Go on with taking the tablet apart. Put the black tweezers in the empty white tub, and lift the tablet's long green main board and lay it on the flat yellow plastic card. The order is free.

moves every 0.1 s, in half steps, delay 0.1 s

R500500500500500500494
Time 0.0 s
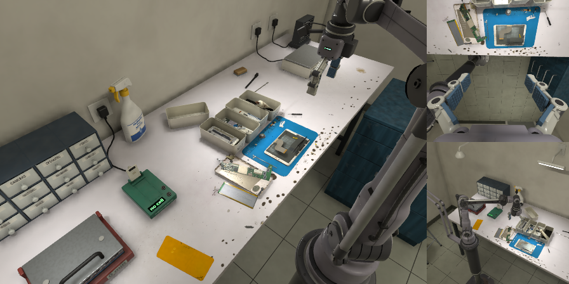C545 R573602405499600500567500574106

R500502500
R501504502500498500488
R501508504500494500500
R501512504500490500494
R502516506500488500500
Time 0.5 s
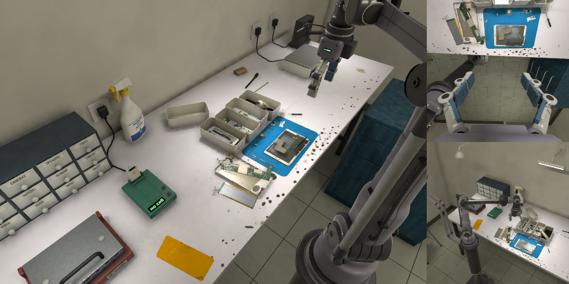C545 R573604406499600500564500577085

R503522508500486500495
R505526511500484500500
R507530513500480500495
R507532513500478500500
R506536515500476500494
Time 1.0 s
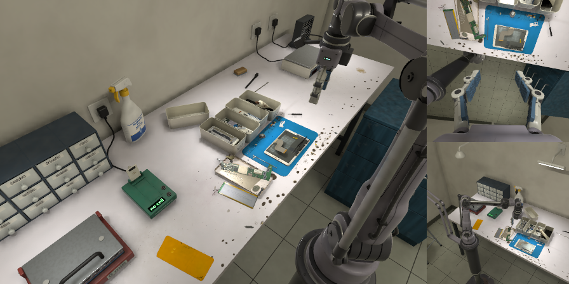C545 R574611409499600500552500586075

R506540515500474500500
R507542517500472500495
R509544516500470500500
R508544514500468500495
R506546515500468500500
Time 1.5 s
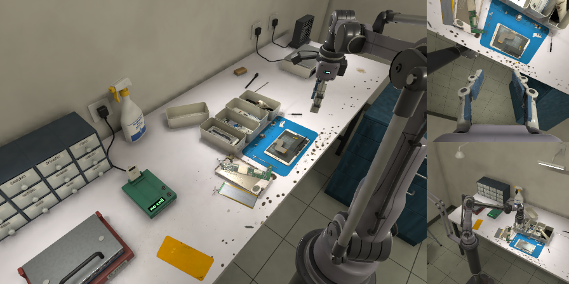C545 R576623413499600500527501596056

R507550517500468500494
R508552519500468500500
R510552520502466499495
R510550520502466499500
R507552520500466500494
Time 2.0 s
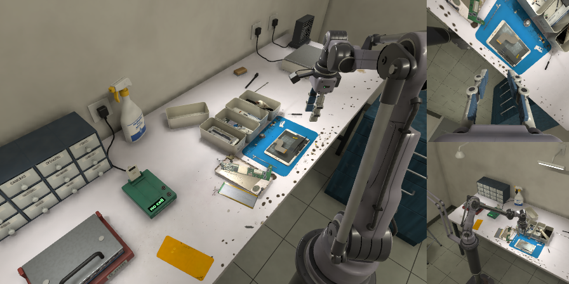C545 R579637418500600500495500600043

R507552520500466500500
R507550520500466500494
R507548520500468500500
R508546519500468500500
R509544516500470500497
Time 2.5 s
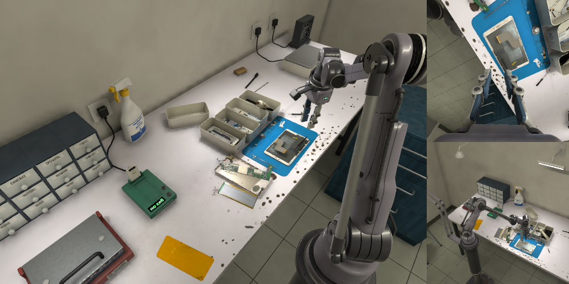C545 R581652424500600499460501592029

R507544517500470500500
R507542517500472500500
R509540516500474500500
R508538514500476500500
R507534513500478500500
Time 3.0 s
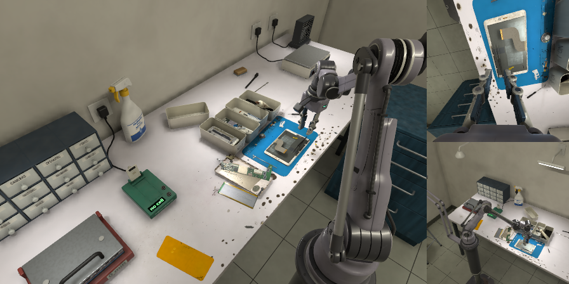C545 R583663428500600499439501579025

R505530511500480500500
R505526511500482500500
R504522509500486500500
R503520508502488499500
R501514504502492499500
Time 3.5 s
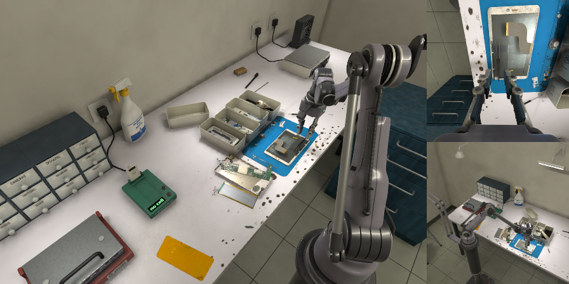C545 R585671431500600499427501568025

R500508503500494500500
R501504502
hold
R500500500
hold
R500500500500500500503
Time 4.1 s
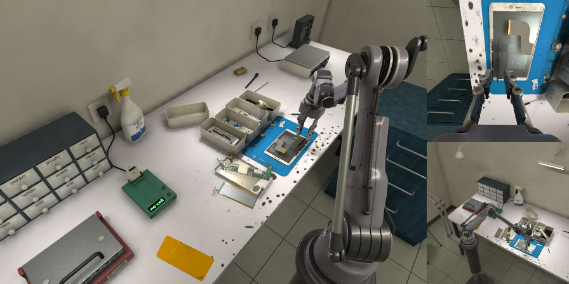C545 R585672432500600499424501565025

hold
R500502500500500500495
R500506500
R500510500
R500512500
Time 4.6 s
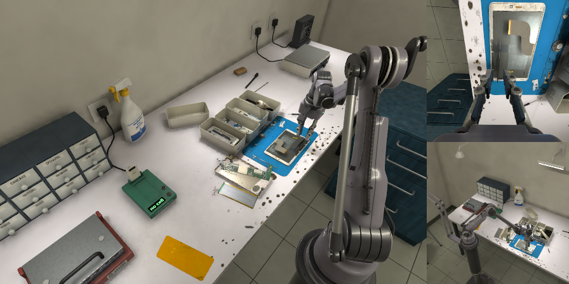C545 R585673432500600499424501565023

R500512500
R500510500
R500510500
R500512500500500500503
R498512501
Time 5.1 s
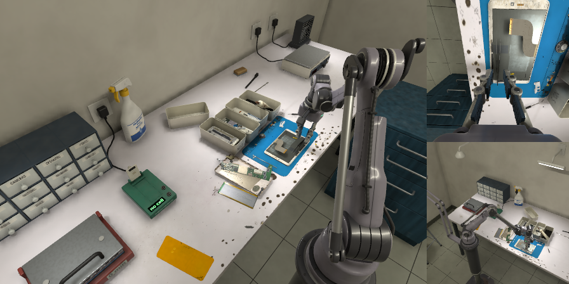C545 R585676432500600499424501565023

R498510501500500500496
R500510500
R501510502
R501510502
R500510500
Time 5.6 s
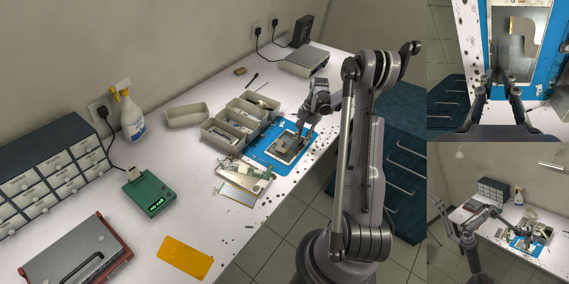C545 R585679432500600499424501565021

R502510499
R500512500
R500512500
R500508500
R500506500
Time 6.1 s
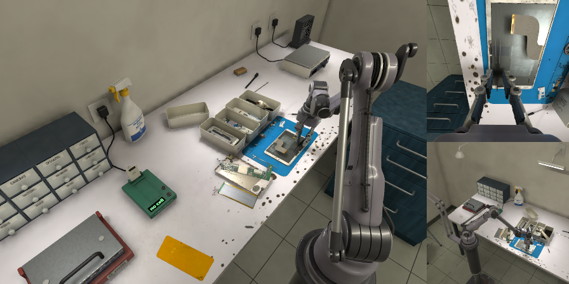C545 R585682432500600499424501565021

hold
hold
R500500500500500500491
hold
R500502500500500500486
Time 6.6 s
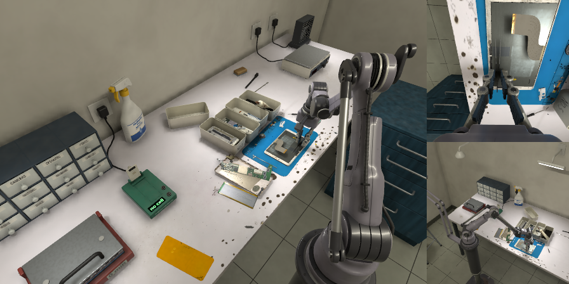C545 R585683432500600499424501565012

hold
hold
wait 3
R500498500
R500494500
R500486497
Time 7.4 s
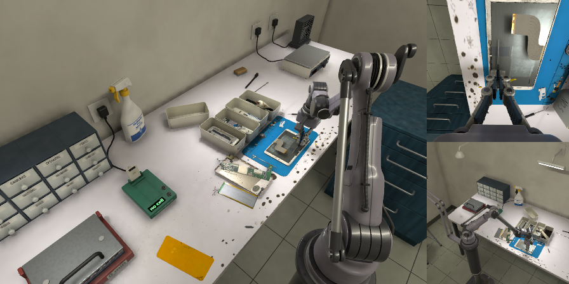C545 R585683432500600499424501565003

R500478497
R498470501
R494464502
R490460503
R488456504501500502500
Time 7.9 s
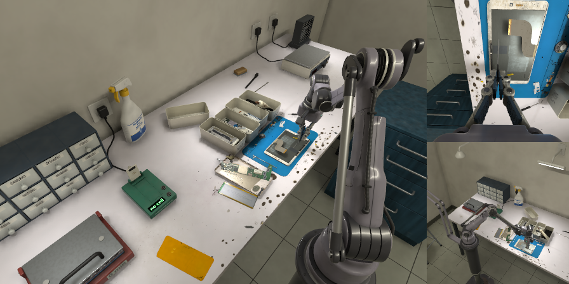C545 R584675432500600499424501565003

R482450506501502502500
R476446508502504503500
R467446509502506503500
R457446509504506502500
R449448512505508504500
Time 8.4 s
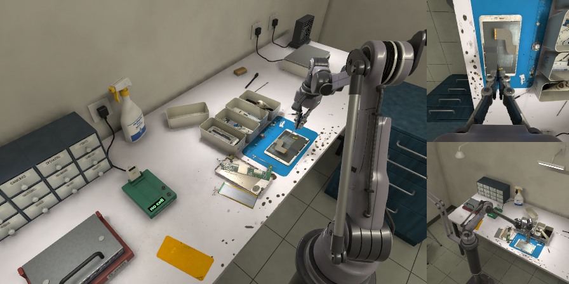C545 R577661434498600501426498567003

R443450514505510506500
R437456516505510506500
R430460516506510505500
R427462518506510505500
R422466519507512507500
